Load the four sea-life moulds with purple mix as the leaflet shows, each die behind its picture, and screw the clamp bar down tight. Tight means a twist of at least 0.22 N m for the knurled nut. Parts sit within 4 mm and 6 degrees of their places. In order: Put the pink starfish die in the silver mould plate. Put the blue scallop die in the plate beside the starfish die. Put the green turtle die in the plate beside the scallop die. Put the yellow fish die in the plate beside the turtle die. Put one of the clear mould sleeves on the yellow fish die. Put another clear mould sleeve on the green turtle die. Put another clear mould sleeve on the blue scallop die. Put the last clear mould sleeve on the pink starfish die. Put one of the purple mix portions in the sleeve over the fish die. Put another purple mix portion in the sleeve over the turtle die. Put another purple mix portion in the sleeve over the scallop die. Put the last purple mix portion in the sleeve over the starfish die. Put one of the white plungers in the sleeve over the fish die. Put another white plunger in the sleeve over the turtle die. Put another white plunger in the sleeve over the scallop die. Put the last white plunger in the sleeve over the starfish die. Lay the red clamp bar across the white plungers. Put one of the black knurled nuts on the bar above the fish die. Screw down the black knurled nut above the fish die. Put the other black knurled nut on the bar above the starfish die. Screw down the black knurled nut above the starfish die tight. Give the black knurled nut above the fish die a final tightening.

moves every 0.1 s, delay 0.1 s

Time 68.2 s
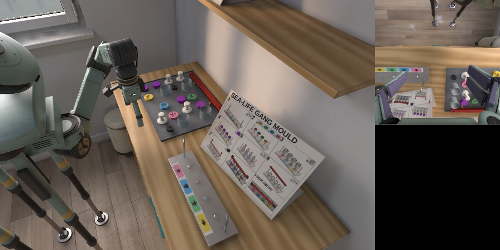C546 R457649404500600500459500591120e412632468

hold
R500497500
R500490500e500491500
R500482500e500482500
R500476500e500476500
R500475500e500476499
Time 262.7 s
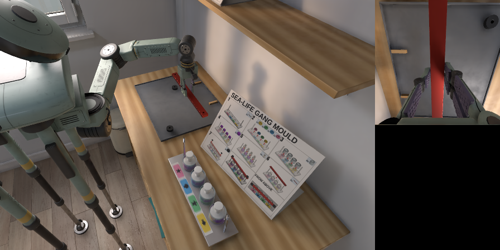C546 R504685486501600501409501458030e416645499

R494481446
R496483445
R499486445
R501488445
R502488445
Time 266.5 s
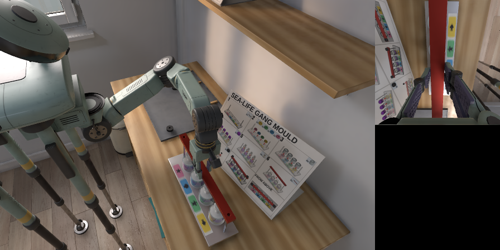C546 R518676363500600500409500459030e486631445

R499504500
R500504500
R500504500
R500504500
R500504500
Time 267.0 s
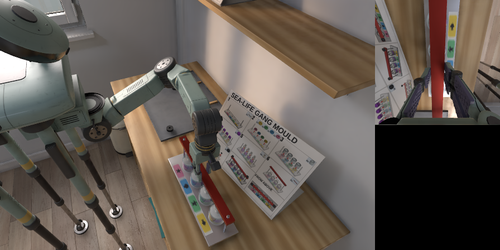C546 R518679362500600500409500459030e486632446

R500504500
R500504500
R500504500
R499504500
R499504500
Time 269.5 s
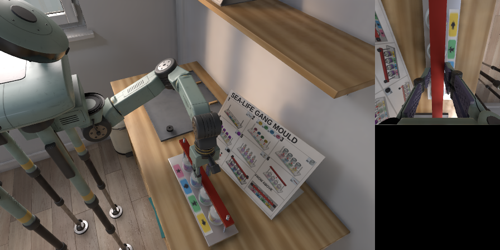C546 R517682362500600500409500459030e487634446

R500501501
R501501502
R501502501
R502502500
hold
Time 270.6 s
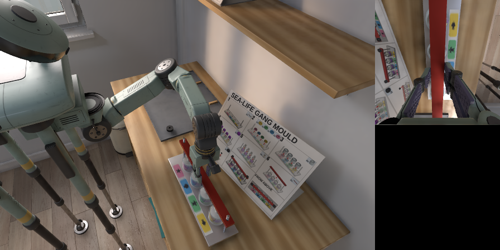C546 R518682362500600500409500459030e487634446

hold
R498502499
R497502500
R497501501
R497501502
hold
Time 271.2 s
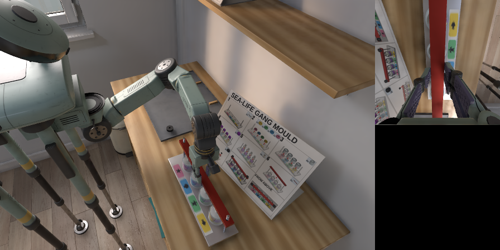C546 R517682362501600500409501459030e486633446

R497502502
R498501502
R499501502
R500502502
hold
R501501503
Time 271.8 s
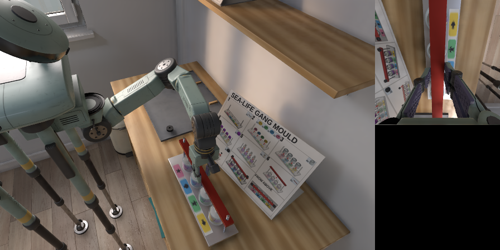C546 R517682363500600500409500459030e486634447

R502501502
R503502502
R503502501
R503502500
R503502499
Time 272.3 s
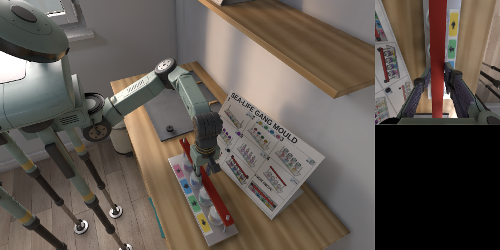C546 R518682363500600500409500459030e486634447

R502502498
R502502497
R502502497
hold
R500501497
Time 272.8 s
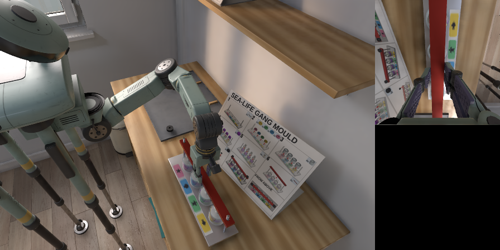C546 R518682362500600500409500459030e487634446

R499502496
R499502495
R498501495
R497501496
R497501497
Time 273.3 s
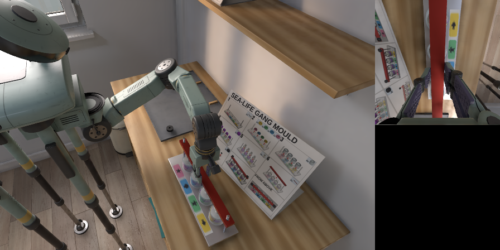C546 R518682362501600501409501459030e487633446

R498502499499501501500
R498501500
R499501501500502500500
R499501502
R500501502500500500500
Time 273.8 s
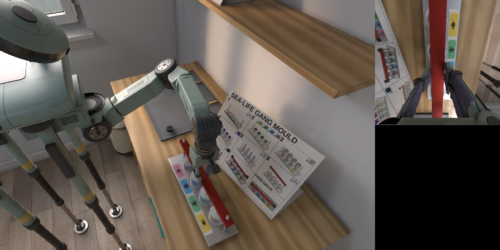C546 R517682362501600501409501460030e487633446

R501502501500498500500
R500501500500497500500
R499502501
hold
R499501501
R498501501
R498501503
R499502503
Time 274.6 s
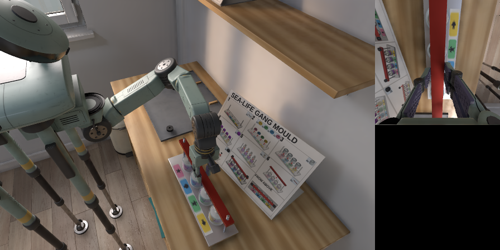C546 R517682363501600500409501459030e486633447

R499501504
hold
R500502506
R501502505
R502502503501499500500
R502503502501500500500
R502503502500501500500
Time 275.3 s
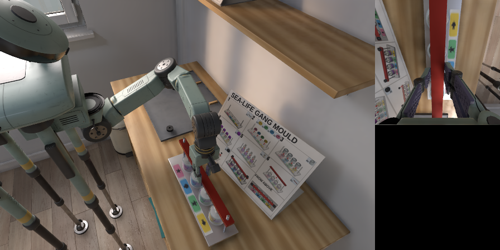C546 R517682363500600500409500459030e486634447

R502504502500501500500
R501503501500501500500
R501503501
R501502501
hold
hold
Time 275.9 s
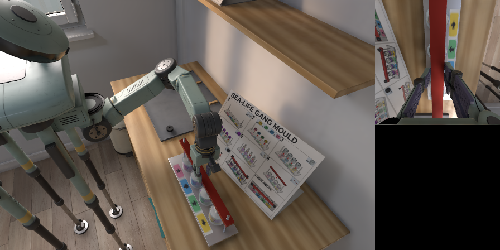C546 R518682363500600499409500459030e486634447

hold
R500501499
R498500499
R499499501
R499498502
R500499502
R500500502
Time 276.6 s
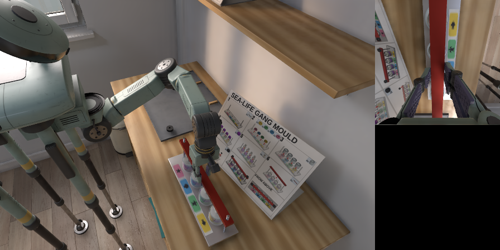C546 R517682363500600499408500460030e486634447

R500501502
R500502502
R500502504
R501502505
R502502505
R502502505
R502502504
R502502503501499500500
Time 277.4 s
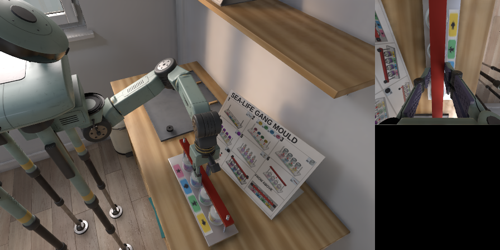C546 R518682363500600499408499460030e486634448

R502502501501498500500
R501502500501497500500
R501502499
R501502499501500500500
R500502499500503500500
R500502499500506500500
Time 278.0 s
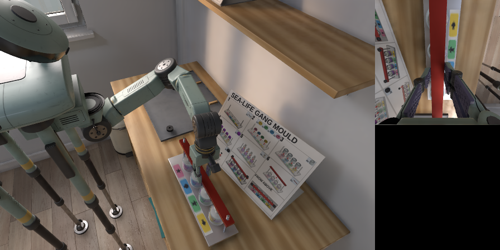C546 R518682363500600499409500459030e486634447

R500502500500506500500
R501502499
R502502499
R502501498
R502502497
hold
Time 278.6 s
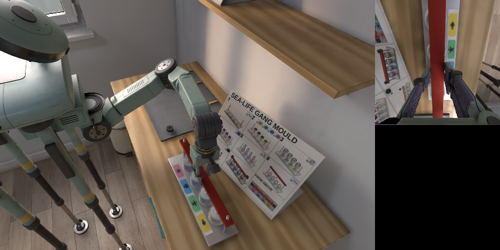C546 R518682362500600499408500461030e487634447

hold
R501502497
hold
R500501498
R501502497
hold
R500501497
hold
R500502496
R500502497
R499501497
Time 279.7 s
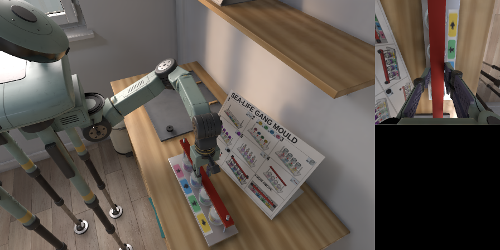C546 R518682362500600500408500461030e487634446

hold
R500502496
hold
R499501497
R499501496
R500501496
R500502495
R499501495
hold
R499502496500503500500
R498502498500501500500
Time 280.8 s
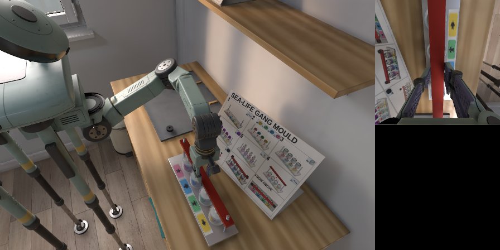C546 R518682362500600500408500461030e487634446

R498503499500498500500
R499503499500497500500
R499503499501497500500
R499502499
hold
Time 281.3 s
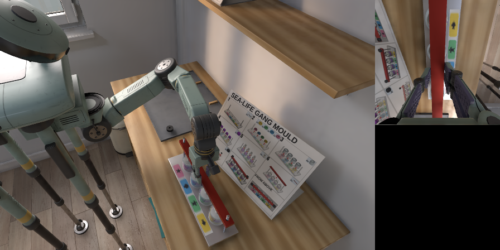C546 R517682362501600501409502459030e486633446

hold
hold
R499501500
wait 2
R499500501
R499499501
R499498501
hold
R500500500
R500501500
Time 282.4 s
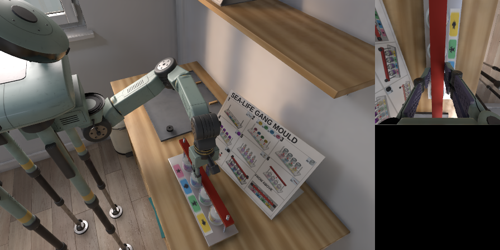C546 R517682362501600501409502459030e486633446

R500502500
R501502500
hold
R502502499
R502502498
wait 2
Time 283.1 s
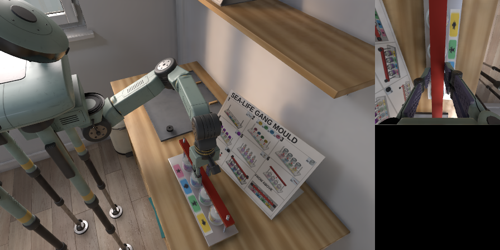C546 R518682362501600501409501459030e487633446

R501502499
R501502498
hold
R500502498
R499502497
R499502498
hold
R498501498
R497501498
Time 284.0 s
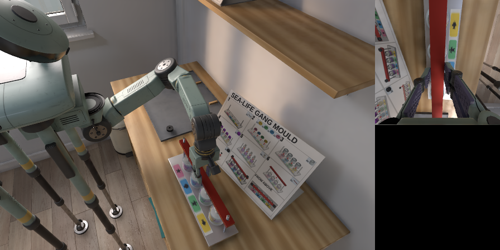C546 R518682362501600502409502459030e487633445

R498502499
R499502500
R498501501
R499501501
R500502501
hold
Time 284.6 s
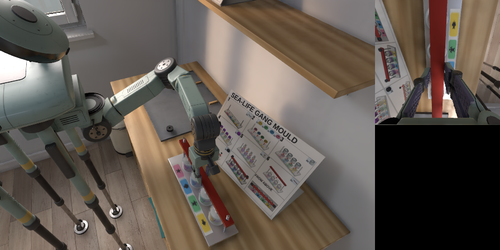C546 R517682362501600502409502459030e486633446

R501502501
hold
R502502501
hold
hold
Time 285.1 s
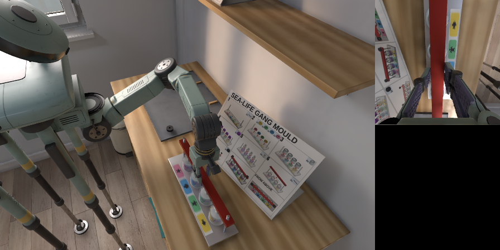C546 R518682362501600501409501459030e486633446

R500499500500500500500
hold
hold
hold
R501501500500499500515
R502501501499498500508
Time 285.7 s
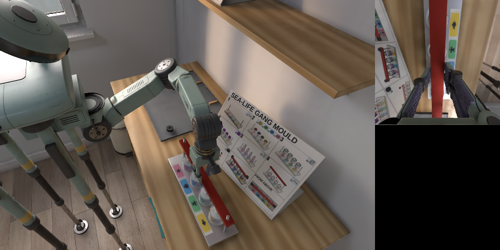C546 R518682362500600501409501459030e486633446

R501494502
R499482503
R496468508
R493462515
R488470529
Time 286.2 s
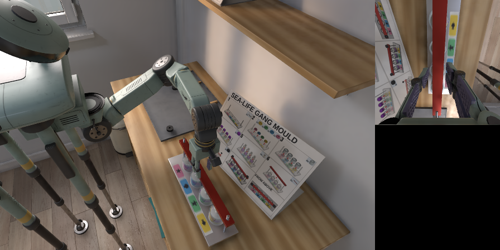C546 R517673365501600500410501457038e485630447

R483484541
R480497548
R478504550500500501503
R478508550
R478510551501500501506
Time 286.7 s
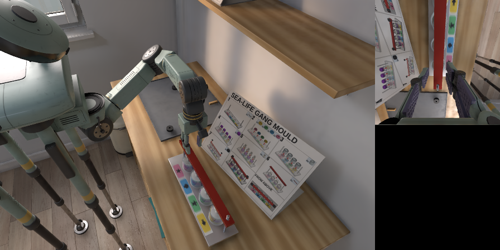C546 R508668387501600500410501457041e473629464

R478514550
R479518548501500501503
R480523546
R481526545e455515533
R481528545e451514530
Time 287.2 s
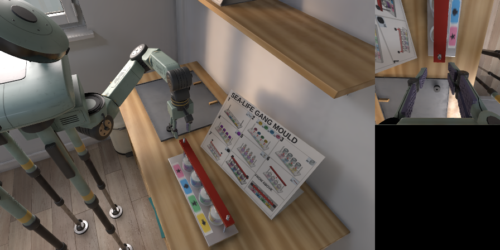C546 R497677412501600500410501457047e455639485

R481528544500500500500e447510525
R481530543e446511521
R481531541e450515517
R483532538
R486531534
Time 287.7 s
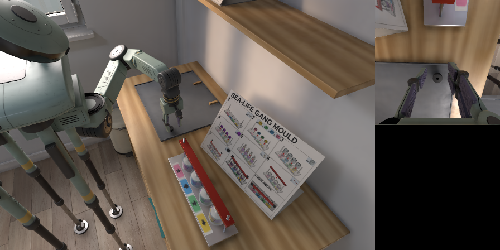C546 R487693434501600500410501457047e427646498

R488527527
R491521519
R496511510
R499505504
hold
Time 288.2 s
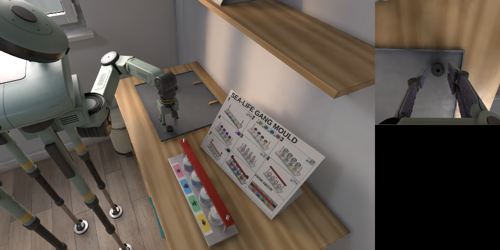C546 R482703445501600500410500457047e413656502

hold
R499500500
hold
R500501500
R500505500
R499510500
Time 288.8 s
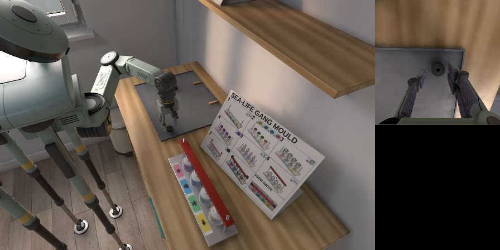C546 R482704445501600500410501457047e413656502

R498512500
R499511500500500500480
R501507500
hold
hold
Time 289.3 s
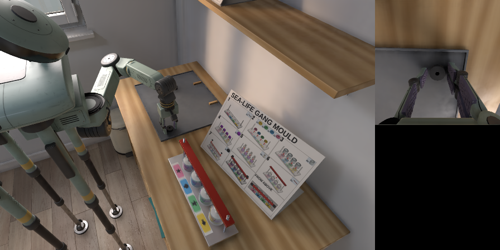C546 R482709445500600500410500457042e412659502

hold
hold
hold
R500500500500500500494
hold
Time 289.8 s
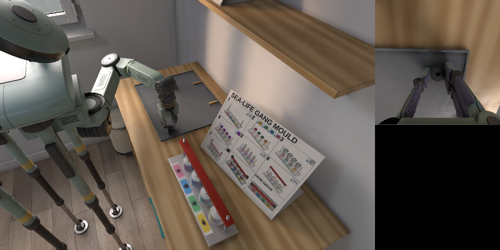C546 R482709445500600500410500457031e413659502

hold
R501490498500499500500
R503478494500496500500
R507464485500491500500
R510455477500486500500
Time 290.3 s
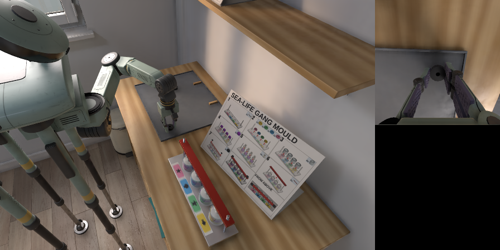C546 R482704444501600500411501455031e414656502

R514451468500480501500
R516452461500475501500
R519454456500473500500
R520458455500472500500e540463473
R522463451499469500500e551480473
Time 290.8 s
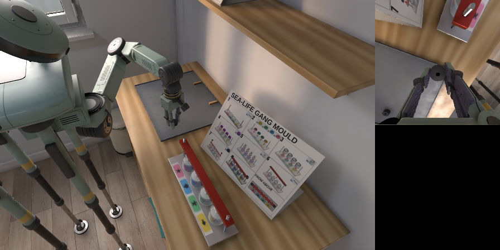C546 R490680427500600501433501426031e430633493

R523472448499467500500e558492471
R525481443500464499500e561496465
R526489441500462499500e560500460
R526493441500462499500e555501456
R526495441499462499500e550502453
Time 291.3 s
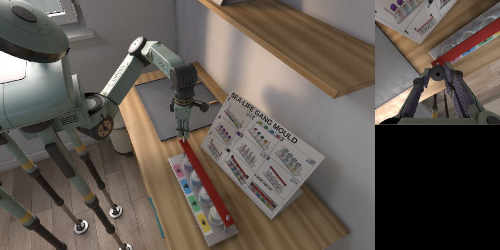C546 R502667399500600501489501401031e460626475

R526496440499462499500e543499449
R526496441499463499500e537500447
R527496440500462499500e531497443
R527496441500462499500e528501442
R527496440500461499500e522500440
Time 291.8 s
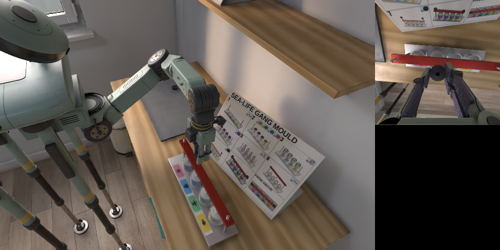C546 R516664367499600501554501416031e482626447

R527497439499461499500e516497437
R527498440499462499500e509496435
R526500443500463499500
R524510448500466499500
R520521457500472498500
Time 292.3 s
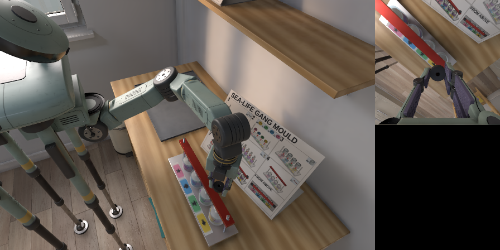C546 R529662336498600500595502469031e489625413

R514527474499482498500
R508526488499491499500
R504518497
R502510500500499500500
R501503500
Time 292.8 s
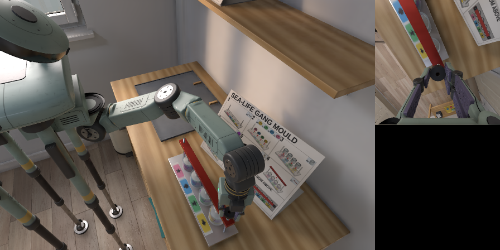C546 R535672323499600500600501498031e491630400

hold
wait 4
R499501501
R499503501
R499504501
R500505500
